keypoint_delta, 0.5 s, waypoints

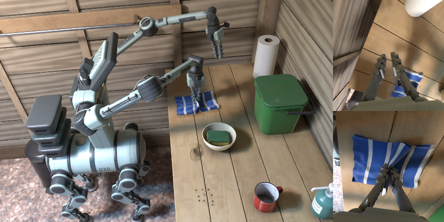R 80 1069 1247, -1 100 0, 100 1 9, 3. L 222 947 1478, 19 98 0, 66 -12 -74, 16. Camera 1935, -5 67 74, 100 7 0

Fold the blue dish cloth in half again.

R501431501504501500495501499 L500500500
